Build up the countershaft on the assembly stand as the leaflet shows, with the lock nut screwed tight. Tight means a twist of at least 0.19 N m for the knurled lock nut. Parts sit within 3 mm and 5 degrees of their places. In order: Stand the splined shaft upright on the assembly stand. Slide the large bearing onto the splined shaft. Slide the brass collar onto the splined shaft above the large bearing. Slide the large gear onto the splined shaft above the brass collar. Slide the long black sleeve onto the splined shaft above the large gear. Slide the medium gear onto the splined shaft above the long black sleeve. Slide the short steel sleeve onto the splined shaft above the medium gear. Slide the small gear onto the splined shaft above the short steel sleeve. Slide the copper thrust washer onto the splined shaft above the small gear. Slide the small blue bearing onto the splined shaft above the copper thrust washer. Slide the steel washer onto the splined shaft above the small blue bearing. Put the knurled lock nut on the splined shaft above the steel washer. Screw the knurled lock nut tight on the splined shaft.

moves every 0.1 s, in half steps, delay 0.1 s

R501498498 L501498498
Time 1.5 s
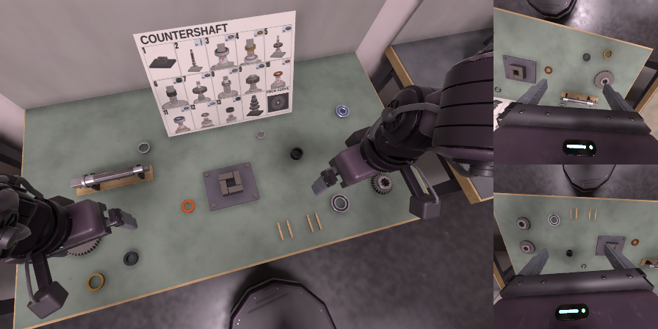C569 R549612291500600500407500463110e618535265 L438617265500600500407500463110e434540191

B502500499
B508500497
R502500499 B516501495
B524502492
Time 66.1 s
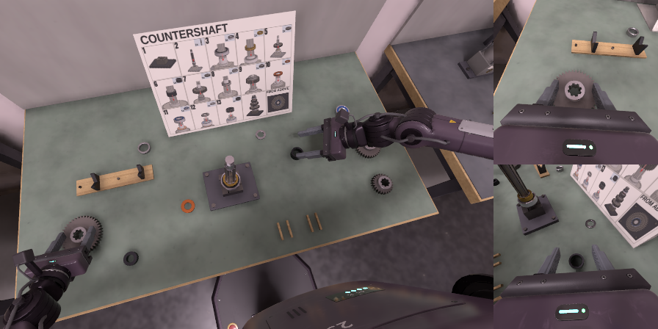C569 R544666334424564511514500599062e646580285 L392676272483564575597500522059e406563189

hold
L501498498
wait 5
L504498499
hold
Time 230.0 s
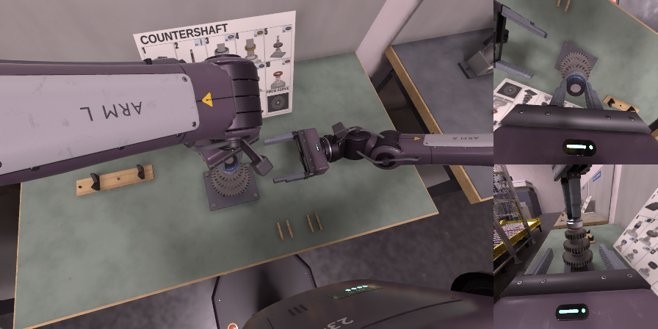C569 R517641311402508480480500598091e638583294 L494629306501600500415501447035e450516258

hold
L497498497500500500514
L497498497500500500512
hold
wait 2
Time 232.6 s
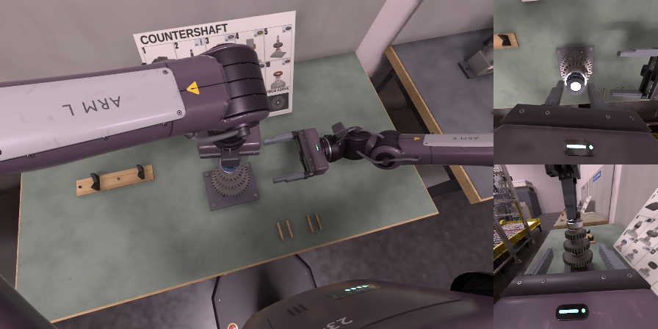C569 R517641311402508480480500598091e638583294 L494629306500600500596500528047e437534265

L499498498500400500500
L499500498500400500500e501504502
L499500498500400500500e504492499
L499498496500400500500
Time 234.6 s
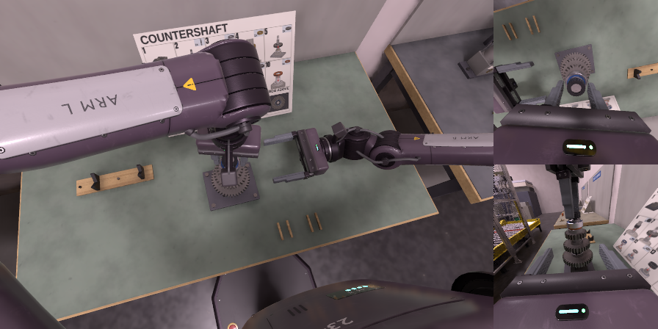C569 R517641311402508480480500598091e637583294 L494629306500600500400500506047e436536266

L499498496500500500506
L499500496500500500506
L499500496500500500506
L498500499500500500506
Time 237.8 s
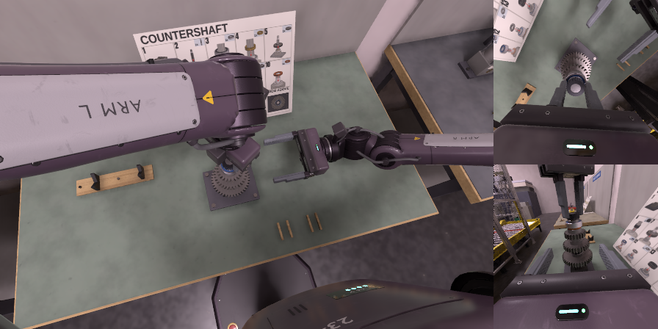C569 R517641311402508480480500598091e638583294 L494629306500600501559501419035e447519259

L496500495498600501500e500506506
L496500495500600500500e498506507
L496500495500600500500
L499500496500602500500e503502503
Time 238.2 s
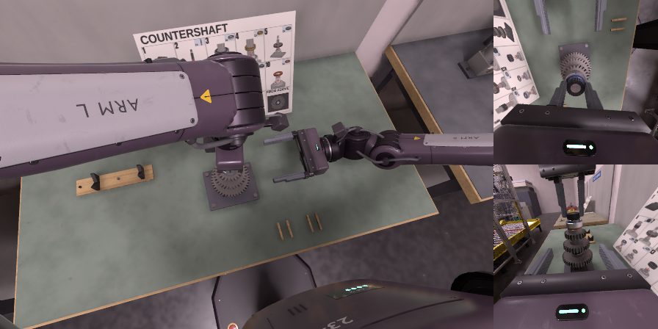C569 R517641311402508480480500598091e637583294 L494629306501600500486500401035e447519260

L499500496500602500500
L497500497500596500500
L497500497500572500500
L497500497500546500500
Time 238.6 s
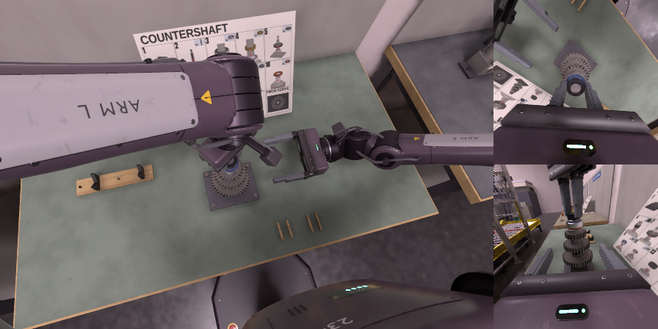C569 R517641311402508480480500598091e637583294 L494629306501600500424500435035e449517259

L497500497500524500500
hold
hold
L499500496500500500514
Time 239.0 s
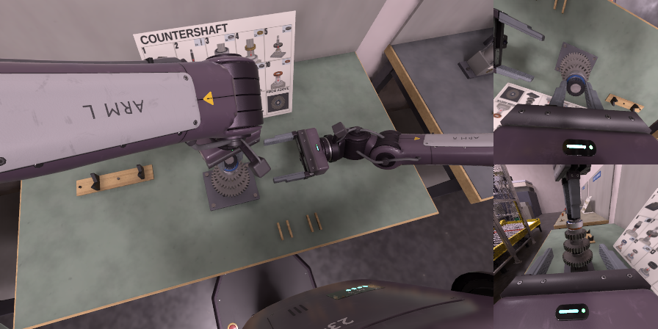C569 R517641311402508480480500598091e637583294 L494629306501600500415500448035e449517259

L499500496500500500512
hold
hold
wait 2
L499498498502496499500
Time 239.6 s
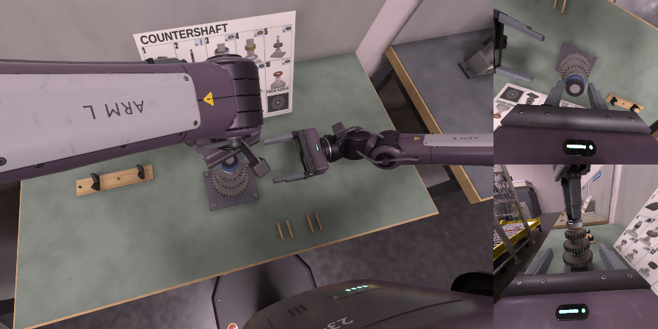C569 R517641311402508480480500598091e637583294 L494630306500600499415500448047e450517259

L499498498502484499500
L498498499500466500500
L498498499500438500500
L499498498500412500500
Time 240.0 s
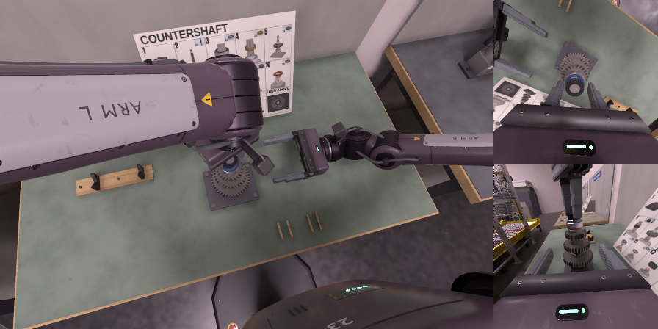C569 R517641311402508480480500598091e637583294 L494629306500600500427500432047e448519259

L499500496500402500500
L499500496500400500500
L497498497500400500500
L497498497500400500500
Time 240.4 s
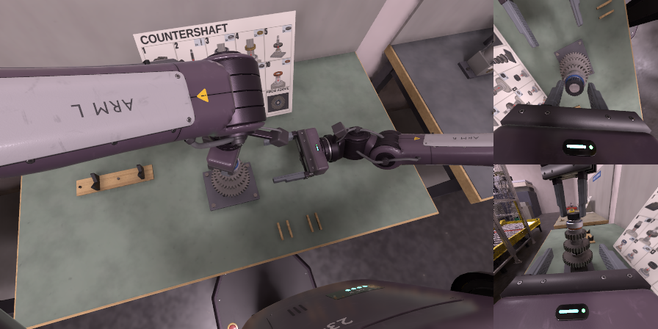C569 R517641311402508480480500598091e637583294 L494629306500600500493500400047e443524261

L499498498500400500500e490518509
L499500498500400500500
L499500498502400499500
L499502498500400500500
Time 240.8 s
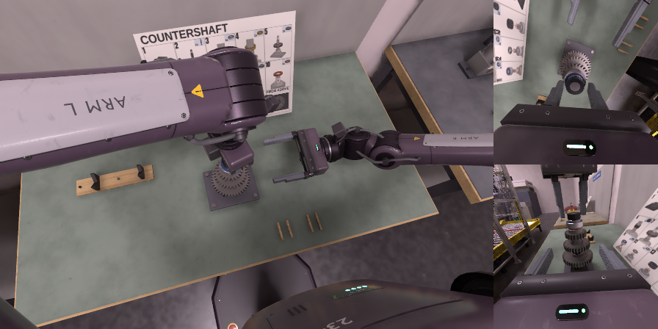C569 R517641311402508480480500598091e637583294 L494629306500600500564500423047e440528263

L499500498500402500500e492520509
L499500496500400500500
L499500496500400500500
L499498496500400500500e492518509
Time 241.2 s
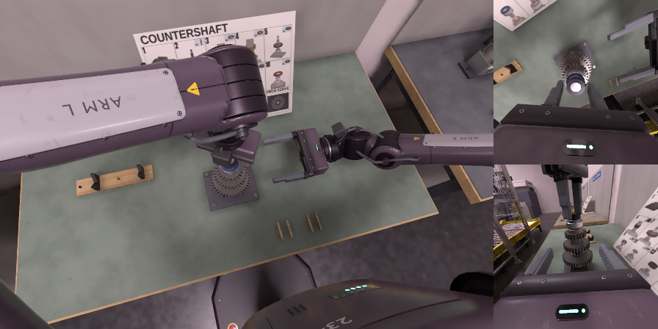C569 R517641311402508480480500598091e638583294 L494630306500600500599500490047e437533265

L499498496500400500500
L499498496500400500500
L499500498500400500500e497512505
L499500498500400500500e506494500
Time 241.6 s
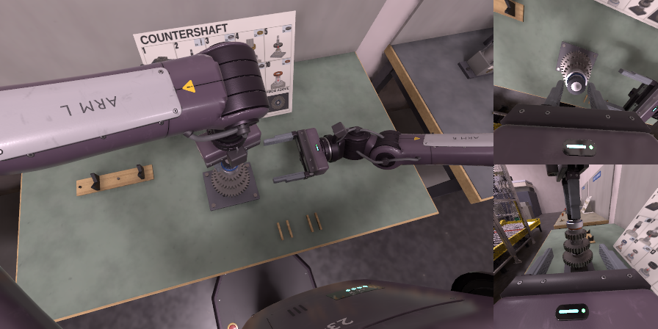C569 R517641311402508480480500598091e637583294 L494630306500600500579500562047e436537266

L499498496500400500500
L499498496500400500500e499506502
L497500497500400500500e504496501
L497500497500400500500
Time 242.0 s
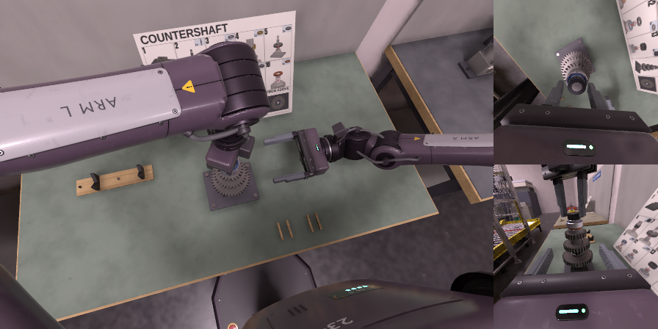C569 R517641311402508480480500598091e638583294 L494630306500600500513500599047e436536265

L499498496500400500500e499506504
L499498498500400500500e506494500
L499498498500400500500
L501498496500400500500e502500501
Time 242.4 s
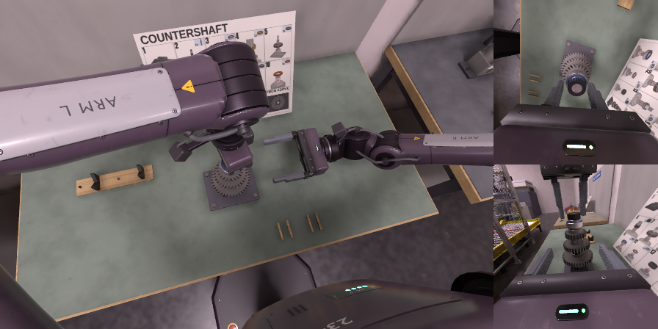C569 R517641311402508480480500598091e638583294 L494630306500600500441500581047e436537265

L499500496500400500500e504492501
L497500497500404500500
L499500498499428498500
L499500498500454500500e499508502
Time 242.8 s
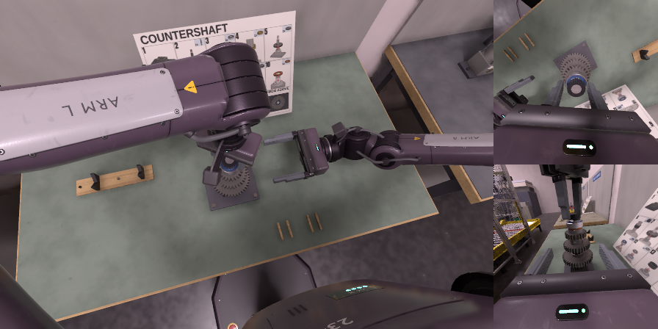C569 R517641311402508480480500598091e637583294 L494630306500600500402500521047e435537266

L499498496500478500500
L499498496
L499498498502500499500
hold
